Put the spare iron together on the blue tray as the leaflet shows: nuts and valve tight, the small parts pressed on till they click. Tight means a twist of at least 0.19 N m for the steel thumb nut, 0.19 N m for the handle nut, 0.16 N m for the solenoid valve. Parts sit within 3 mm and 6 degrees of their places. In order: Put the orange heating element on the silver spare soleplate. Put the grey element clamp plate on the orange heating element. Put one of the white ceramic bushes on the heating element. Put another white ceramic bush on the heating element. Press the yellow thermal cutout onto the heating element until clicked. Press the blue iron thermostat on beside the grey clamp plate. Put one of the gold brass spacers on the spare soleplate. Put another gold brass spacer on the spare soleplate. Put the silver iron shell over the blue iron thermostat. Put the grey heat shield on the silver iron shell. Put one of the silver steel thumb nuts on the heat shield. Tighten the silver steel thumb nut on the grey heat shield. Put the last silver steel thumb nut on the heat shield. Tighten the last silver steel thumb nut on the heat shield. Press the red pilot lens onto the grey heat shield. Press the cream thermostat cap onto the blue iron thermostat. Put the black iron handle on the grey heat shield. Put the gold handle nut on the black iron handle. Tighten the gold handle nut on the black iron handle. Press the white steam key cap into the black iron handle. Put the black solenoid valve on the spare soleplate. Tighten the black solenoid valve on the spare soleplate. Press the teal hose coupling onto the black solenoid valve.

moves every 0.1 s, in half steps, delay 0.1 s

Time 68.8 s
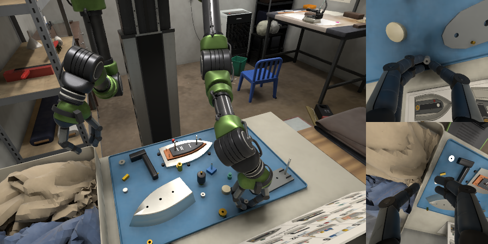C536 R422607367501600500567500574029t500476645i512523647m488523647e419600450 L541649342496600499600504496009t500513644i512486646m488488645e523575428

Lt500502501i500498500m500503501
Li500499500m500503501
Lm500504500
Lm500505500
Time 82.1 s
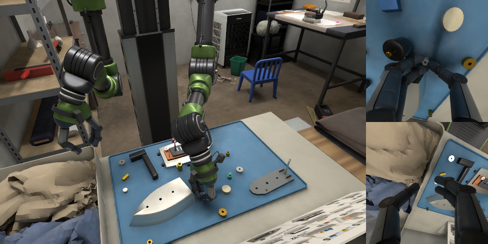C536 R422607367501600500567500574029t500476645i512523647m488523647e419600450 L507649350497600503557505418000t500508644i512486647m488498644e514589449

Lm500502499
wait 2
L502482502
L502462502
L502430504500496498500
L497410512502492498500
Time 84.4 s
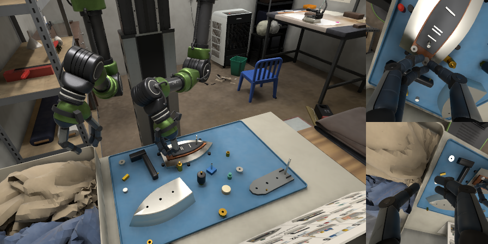C536 R422607367501600500567500574029t500476645i512523647m488523647e419600450 L479640390497600506576506436000t500509644i512487647m488498644e510597472

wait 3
L506498499504500504500
L510498497507500509500
L510498497507500509500
hold
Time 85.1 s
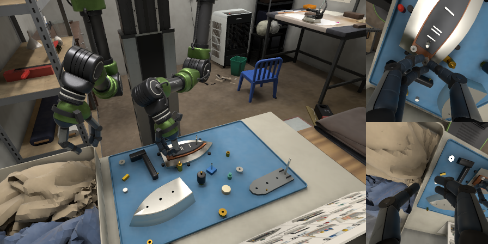C536 R422607367501600500567500574029t500476645i512523647m488523647e419600450 L480640390494599508576510436000t500509644i512487647m488498644e510597471

hold
hold
hold
hold
hold
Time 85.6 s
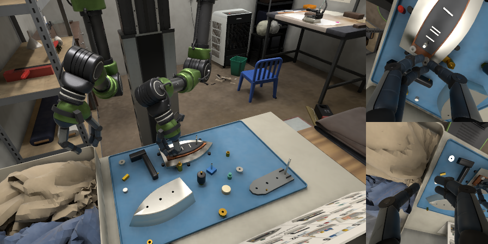C536 R422607367501600500567500574029t500476645i512523647m488523647e419600450 L480640390493599510576512436000t500509644i512487647m488498644e510597471

L500500502500500498500
L500502502502500498500
L500502502502500498500
L500504502
L500504500
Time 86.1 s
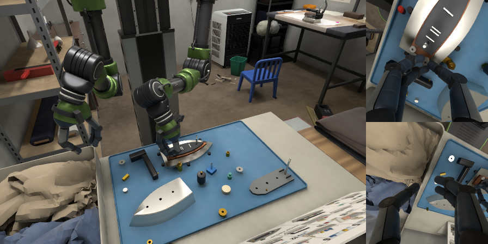C536 R422607367501600500567500574029t500476645i512523647m488523647e419600450 L480640390494599511576512436000t500509644i512487647m488498644e510597470

L500506500
L502504502
L502502502
hold
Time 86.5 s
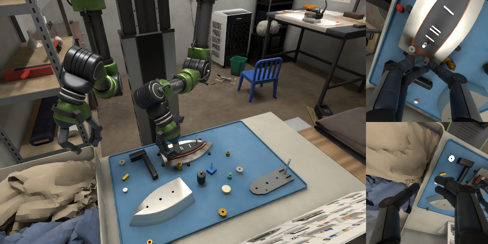C536 R422607367501600500567500574029t500476645i512523647m488523647e419600450 L480641389494599511576512436000t500509644i512487647m488498644e510597471

hold
L500508502
L500514502
L502516502
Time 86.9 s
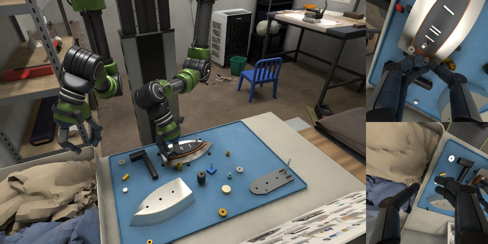C536 R422607367501600500567500574029t500476645i512523647m488523647e419600450 L480643389494599511576512436000t500509644i512487647m488498644e510597471

L502512502
hold
hold
hold
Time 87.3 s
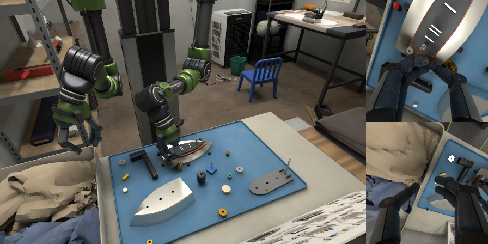C536 R422607367501600500567500574029t500476645i512523647m488523647e419600450 L480644389494599511576512436000t500509644i512487647m488498644e510597471

Rt500498500i500501500m500501500 Lt500496498i500509496
Lt500499500i500503499m500501500
Rt500499500 Lt500501500i500499500m500499500
Lt500502500i500498500m500497500
Lt500503500i500497500m500496500
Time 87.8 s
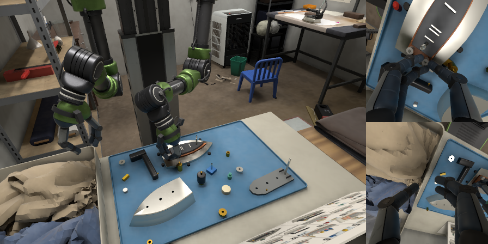C536 R422607367501600500567500574032t500475645i512524647m488524647e419600450 L480644389494599511576512436002t500510645i512485647m488498644e510597471

Lt500504500i500497500m500496500
Lt500503500
Lt500502500i500500499m500493501
L500496502t500502501i500502500m500492502
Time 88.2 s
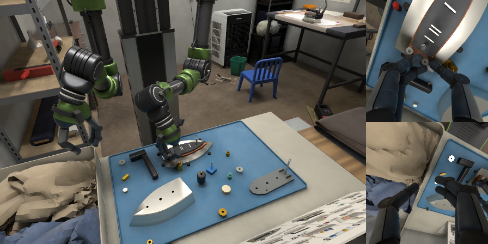C536 R422607367501600500567500574032t500475645i512524647m488524647e419600450 L480644389494599511576512436009t500514645i512482647m488493644e510597471

L502476502m500493502
L506452505500498500500m500495501
L523426510498494498500t500501500i500501500m500497501
L544416520496490498500t500501500
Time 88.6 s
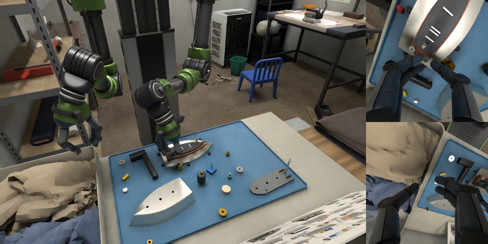C536 R422607367501600500567500574032t500475645i512524647m488524647e419600450 L482635390494599510577511438014t500516645i512484647m488486646e510597471

L574426527496488496500
R504502504500502500500 L595446533496486496500
R514516505500504500500 L609462534496486496500
R527538509500506500500 L615468537496486496500
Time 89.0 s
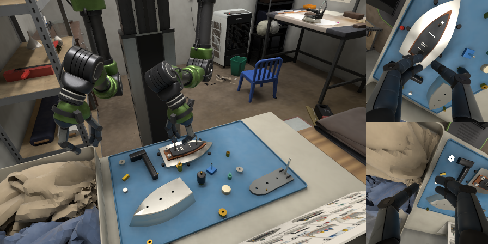C536 R422608367501600500568500573032t500475645i512524647m488524647e419600450 L496627394495600507582508443014t500516645i512484647m488485646e515599476

R541564512500508500500 L617472537494486495500
R551582515502510498500 L615472539494486495500
R557594517502512498500 L613470537494486495500
R558598521500514498500 L611466534496486496500
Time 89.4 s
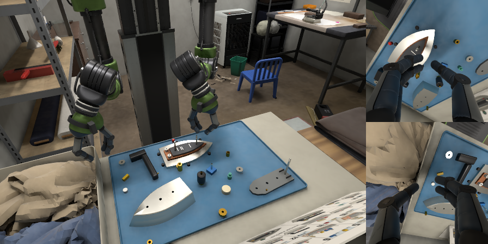C536 R432623369501600501573498569032t500475645i512524647m488524647e418600455 L519621401497600503587504451014t500516645i512484647m488485646e520600485

R558598519500514498500 L613466535496486496500
R555592515500514498500 L613468537496488496500
R543582510500512498500 L609474536494488495500
R531570507 L599482533496488496500
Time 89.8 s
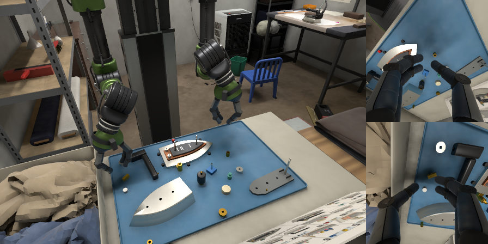C536 R441639372502600501578498562032t500475645i512524647m488524647e417600458 L538615407498600500591502458014t500516645i512484647m488485646e522600490

R518550506500504500500 L576492527496490496500
R508530503 L550500521
L527502513
R500504502
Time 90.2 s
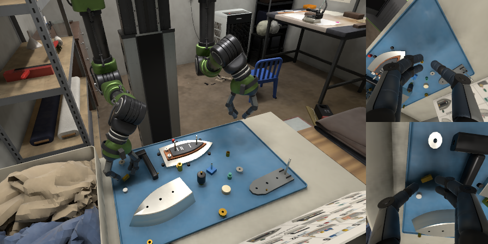C536 R443645372502600501579498562032t500475645i512524647m488524647e416600458 L547615410499600499592500461014t500516645i512484647m488485646e522600494

hold
hold
hold
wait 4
R498508500
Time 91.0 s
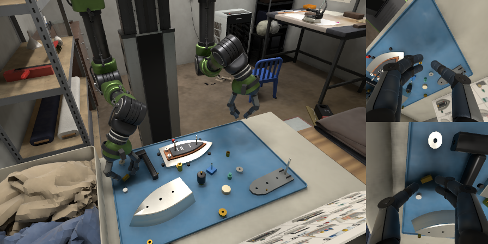C536 R443645372502600501579498562032t500475645i512524647m488524647e416600458 L547615410500600499592500461014t500516645i512484647m488485646e522600494

R496516500500500498500
R496520500
R498518500
R498514502
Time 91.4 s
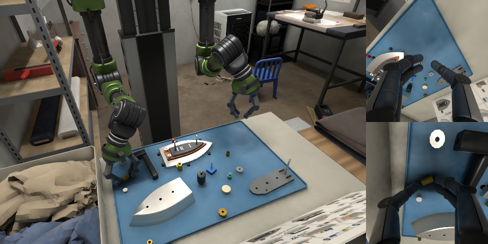C536 R442648372503600501579497562032t500475645i512524647m488524647e416600458 L547615410500600499592500461014t500516645i512484647m488485646e522600494

R498510502
hold
R500502502
hold
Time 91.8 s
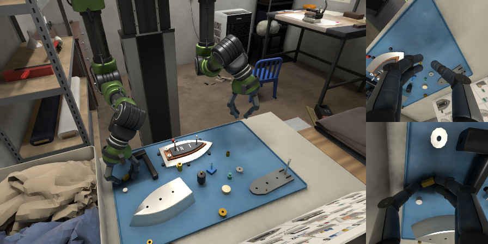C536 R442649372503600501579497562032t500475645i512524647m488524647e416600458 L547615410500600499592500461014t500516645i512484647m488485646e522600494

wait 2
Rt500505500i500495500m500495500
hold
Rt500505500i500495500m500495500
Rt500505500i500494500m500494500
Rt500503500i500498500m500498500
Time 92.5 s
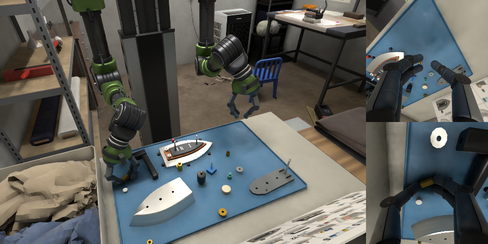C536 R442649372503600501579497562022t500480646i512519647m488518647e416600458 L547615410500600499592500461014t500516645i512484647m488485646e522600494

Rt500504499i500497499m500497499
Rt500508497i500494497m500496498
Rt500510495i500491496m500494497
Rt500509497
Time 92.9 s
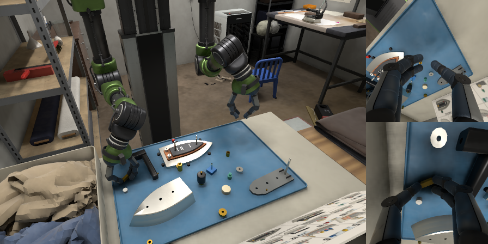C536 R442649372503600501579497562018t500482645i512519647m488515646e416600458 L547615410500600499592500461014t500516645i512484647m488485646e522600494

Ri500488497m500495499
Ri500487496
Rm500498500
hold
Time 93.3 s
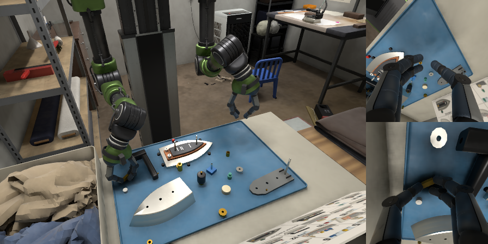C536 R442649372503600501579497562014t500483644i512520647m488509644e416600458 L547615410500600499592500461014t500516645i512484647m488485646e522600494

hold
R506484505
R515468511
R536450521500488500500
R555444535500474500500
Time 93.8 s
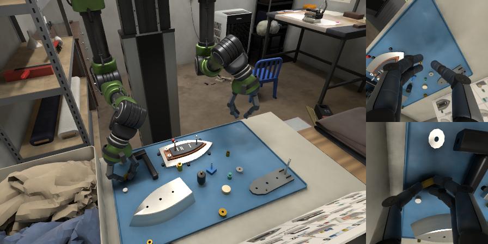C536 R444646373503600501579497562014t500483644i512520647m488509644e416600458 L547615410500600499592500461014t500516645i512484647m488485646e522600494

R572446545500464500500
R579452554500460500500
R586454552500458500500
R588454550502458500500
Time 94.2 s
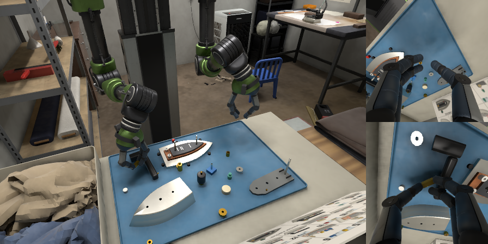C536 R458636382502600501561498579014t500483644i512520647m488509644e414600459 L547615410500600499592500461014t500516645i512484647m488485646e522600494

R588454550502456500500
R586458552502458500500
R583458554500458498500
R581458554500458498500
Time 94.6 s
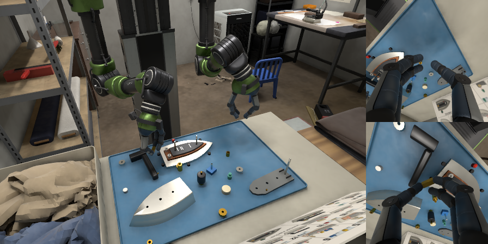C536 R473629390500600502539498592014t500483644i512520647m488509644e416600456 L547615410500600499592500461014t500516645i512484647m488485646e522600494

R585466554502456498500
R584484552502456500500
R570524543502458500500
R550560529502460498500
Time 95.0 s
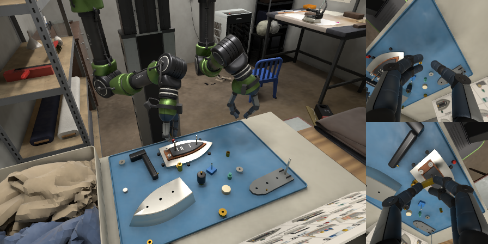C536 R487626399499600502514498599014t500483644i512520647m488509644e420600453 L547615410500600499592500461014t500516645i512484647m488485646e522600494

R527578515502464498500
R510574505500472498500
R500554500500484498500
R498534500
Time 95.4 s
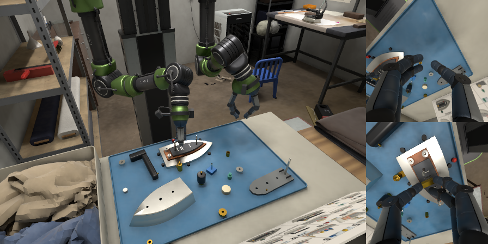C536 R491637401499600503496497600014t500483644i512520647m488509644e416600455 L547615410500600499592500461014t500516645i512484647m488485646e522600494

R498516500500498498500
R500506500
Ri500486496
hold
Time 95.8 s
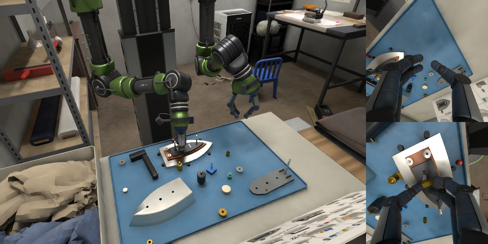C536 R491640400500600503495497600014t500483644i512520647m488509644e415600456 L548615410500600499592500461014t500516645i512484647m488485646e522600494

hold
hold
hold
R498500502
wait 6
R494498501498506504500
R492498501497510506500
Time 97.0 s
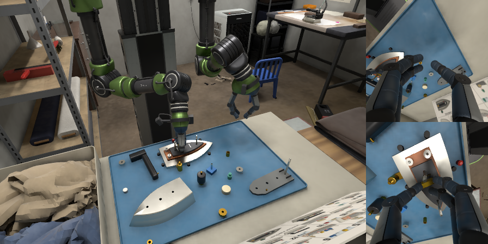C536 R491640400500600503495497600014t500483645i512519647m488509644e415600456 L547615410500600499592500461014t500516645i512484647m488485646e522600494

R492498501497510506500
hold
hold
hold
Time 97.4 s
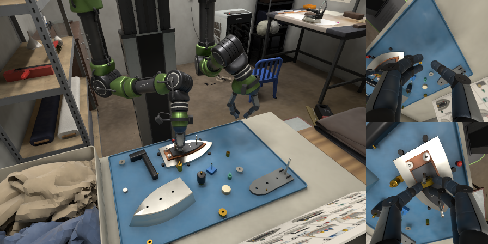C536 R490640400497600502500498600014t500483645i512519647m488509644e416600455 L547615410500600499592500461014t500516645i512484647m488485646e522600494

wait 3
R500504500
R500508500
R498510500t500507498i500486495
R498510500
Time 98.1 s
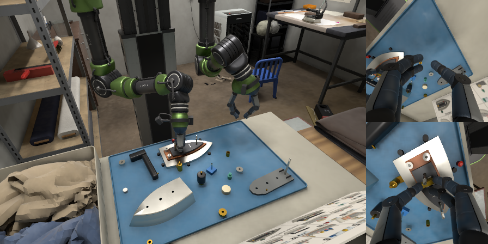C536 R490641400497600502500498600014t500483645i512519647m488509644e416600455 L547615410500600499592500461014t500516645i512484647m488485646e522600494

R498508500
R498506500
hold
hold
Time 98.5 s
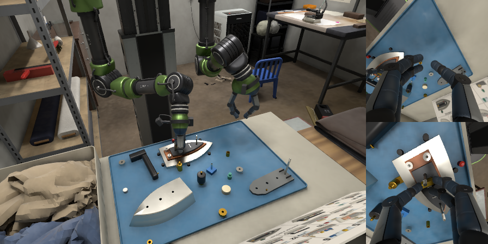C536 R490642400497600502500498600014t500483645i512519647m488509644e416600455 L547615410500600499592500461014t500516645i512484647m488485646e522600494

R496506500
R496508500
hold
hold
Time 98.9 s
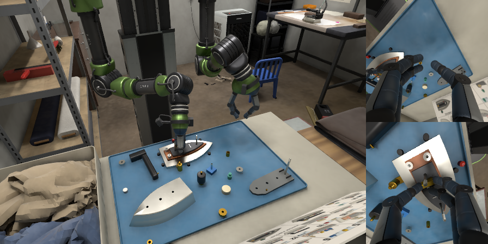C536 R490642400497600502500498600014t500483645i512519647m488509644e416600455 L548615410500600499592500461014t500516645i512484647m488485646e522600494

hold
R496508500
R494510499
hold
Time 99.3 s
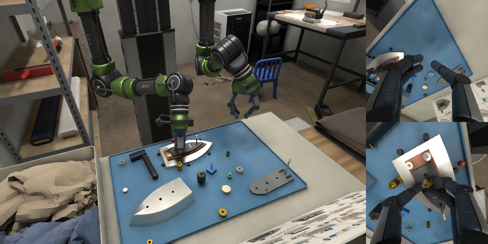C536 R490642400497600502500498600014t500483645i512519647m488509644e416600455 L548615410500600499592500461014t500516645i512484647m488485646e522600494

hold
R496504500
R496496500500498500500
R496492502500494496500
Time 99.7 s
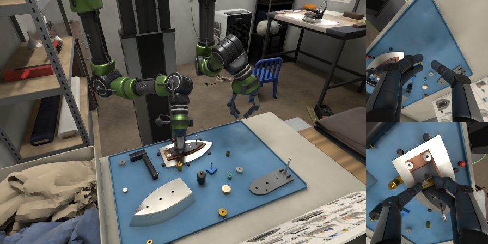C536 R490642400497600502500498600014t500483645i512519647m488509644e416600455 L548615410500600499592500461014t500516645i512484647m488485646e522600494

R498488504501490492500
R500490504499490492500
hold
hold
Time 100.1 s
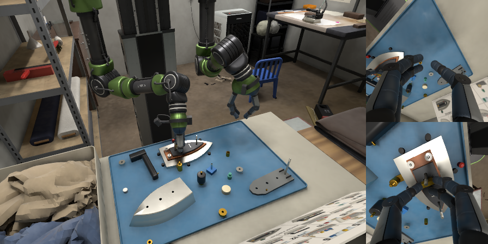C536 R489641400501600502494498600014t500483645i512519647m488509644e414600456 L547615410500600499592500461014t500516645i512484647m488485646e522600494

R500498502
hold
hold
R500498504500508500500
R502500504500514502500
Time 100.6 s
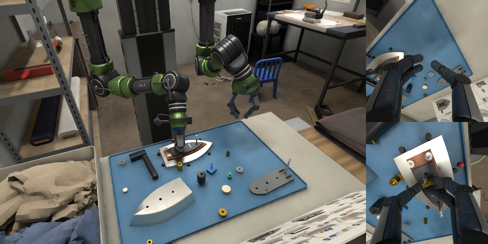C536 R490641400501600502495498600014t500483645i512519647m488509644e414600456 L547615410500600499592500461014t500516645i512484647m488485646e522600494

hold
hold
R500498502500502500500
hold
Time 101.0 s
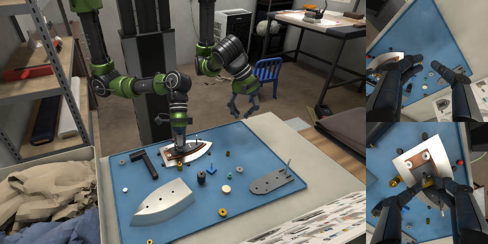C536 R490641400500600502501498600014t500483645i512519647m488509644e415600456 L547615410500600499592500461014t500516645i512484647m488485646e522600494

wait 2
R498502502500496500500
R496506502500494498500
hold
R498506502
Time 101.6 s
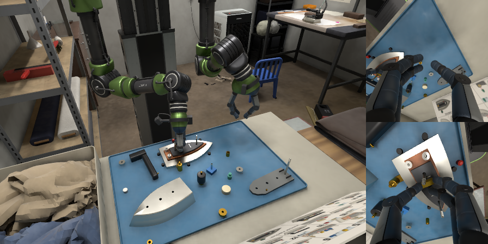C536 R490641400501600502498498600014t500483645i512519647m488509644e414600456 L547615410500600499592500461014t500516645i512484647m488485646e522600494

R498504500
hold
hold
R500500502
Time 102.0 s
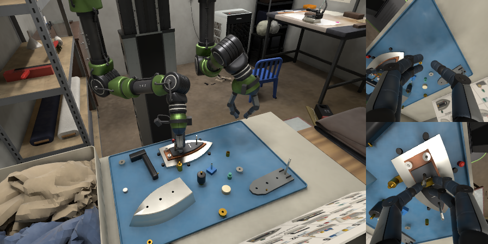C536 R490642400501600502498498600014t500483645i512519647m488509644e414600456 L547615410500600499592500461014t500516645i512484647m488485646e522600494

R502502502
hold
R500502500
R500502502
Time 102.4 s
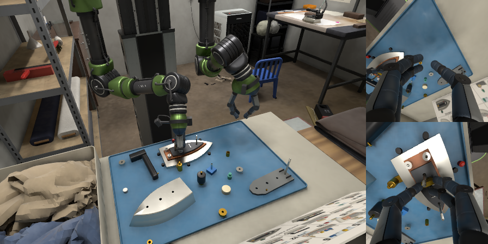C536 R490642400501600502498498600014t500483645i512519647m488509644e414600456 L547615410500600499592500461014t500516645i512484647m488485646e522600494

hold
R500502502
hold
Ri500485495
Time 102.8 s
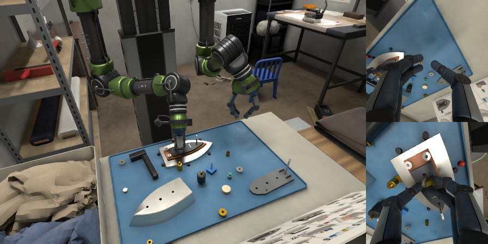C536 R490642400501600502498498600014t500483645i512519647m488509644e414600456 L547615410500600499592500461014t500516645i512484647m488485646e522600494

hold
R500500502i500486495
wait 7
Rt500506498 Lt500501500m500499500
Rt500503499i500493498 Lt500509500i500491500m500490500
Rt500499500i500501500 Lt500509500
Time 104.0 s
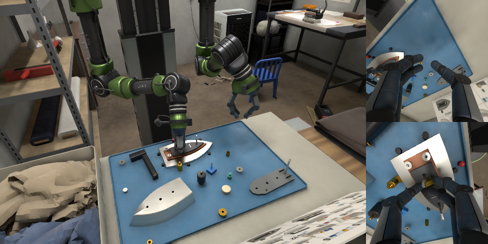C536 R490642400501600502498498600014t500483645i512519647m488509644e414600456 L547615410500600499592500461018t500518646i512483647m488483646e522600494

Rt500498500i500502500m500502500
Rt500497500i500503500m500503500
Rt500497500i500503500m500504500
Rt500497500i500503500 Lt500501500
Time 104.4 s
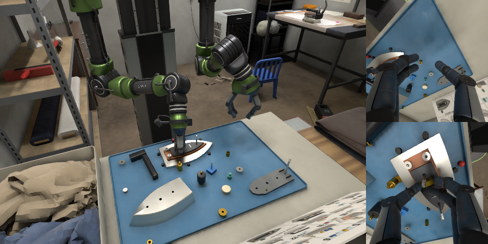C536 R490643400501600502498498600019t500480645i512522647m488511644e414600456 L547615410500600499592500461033t500525646i512475647m488475646e522600494

Rt500497500
R498498502i500502500
R496484500i500502500m500501500 L489506491500504500500
R494462499i500501500 L474516474500510500500
R479436492500510500500i500498500m500506501 L454530450500516500500
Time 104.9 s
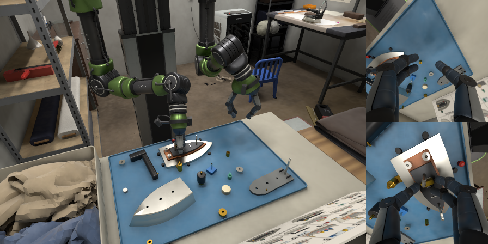C536 R490641400501600502498498600024t500477645i512524647m488513644e414600456 L547616409500600499592500460034t500526646i512475647m488475646e522600493

R456416480500522500500m500507502 L438542430500524502500
R429416461498532502500t500500501m500507502 L425550419500528502500
R411432446498536502500 L418554414500530502500
R400450434500538502500 L418552414500530502500
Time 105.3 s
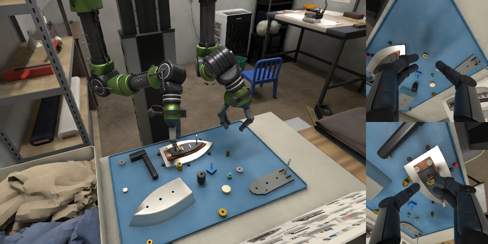C536 R482628396501600501511499599027t500477645i512522647m488520646e414600457 L536623397499600500585501447034t500526646i512475647m488475646e522600486

R392458430500540500500 L420550412500530502500
R394460432498538500500m500501501 L429544419500528502500
R397462436498536502500 L440542430500524502500
R414468448498530502500 L456534450498518502500
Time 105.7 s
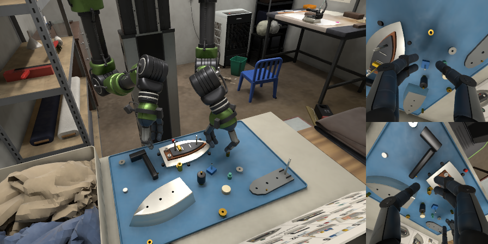C536 R461620382502600501536498593028t500477646i512522647m488522647e416600457 L521633381499600502573502432034t500526646i512475647m488475646e519599475

R435474464500522502500 L475526470498510502500
R460484480500514502500 L489516489
L498508498
R494496499 L500502502
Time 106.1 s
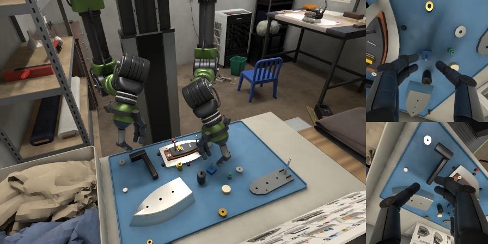C536 R453616377502600501546498589028t500477646i512522647m488522647e417600456 L518637376498600501570502429034t500526646i512475647m488475646e519598473

hold
hold
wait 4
L498514502
L498528504500502500500
